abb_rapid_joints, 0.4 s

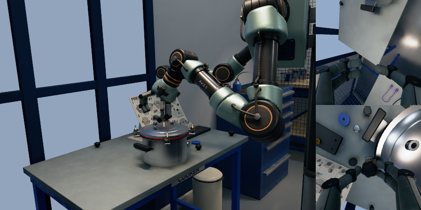R joints 41 -4 55 -3 -97 -106, 621 -197 193, -1 0 -100, -32 95 0, 30, tips 0 -23 146, 12 23 147, -12 24 147. L joints -12 28 141 19 -90 22, 438 282 319, 58 0 -81, -81 0 -58, 25, tips 0 22 130, 12 -20 131, -12 -20 130. Torso joints 943. Base. Camera -56 1112 556, 47 -86 -20, -88 -48 -4
T_ROB_R: MoveAbsJ [41.1,-4.4,55.5,-3.3,-96.8,-105.9], vmax, fine, tool0;
T_ROB_R: g_MoveTo 29.5;
T_ROB_R: Set_thumb [0.0,-23.1,145.9];
T_ROB_R: Set_index [11.5,23.4,147.3];
T_ROB_R: Set_middle [-11.5,23.7,147.1];
T_ROB_L: MoveAbsJ [-11.8,28.3,141.2,18.8,-90.1,21.5], vmax, fine, tool0;
T_ROB_L: g_MoveTo 24.8;
T_ROB_L: Set_thumb [0.0,21.7,129.9];
T_ROB_L: Set_index [11.5,-20.4,130.5];
T_ROB_L: Set_middle [-11.5,-20.0,130.1];
Set_torso [943.5];
Set_base [0.0,0.0,0.0];

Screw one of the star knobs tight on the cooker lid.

T_ROB_R: MoveAbsJ [40.3,-4.3,56.6,-3.1,-96.8,-55.7], vmax, fine, tool0;
T_ROB_R: g_MoveTo 12.3;
T_ROB_R: Set_thumb [0.0,-13.2,142.6];
T_ROB_R: Set_index [11.5,13.6,144.8];
T_ROB_R: Set_middle [-11.5,15.7,145.1];
T_ROB_L: MoveAbsJ [-11.7,28.0,141.2,18.7,-90.2,21.4], vmax, fine, tool0;
T_ROB_L: Set_thumb [0.0,22.4,129.9];
T_ROB_L: Set_index [11.5,-20.5,130.4];
T_ROB_L: Set_middle [-11.5,-20.1,130.0];
Set_base [0.1,-0.1,0.0];
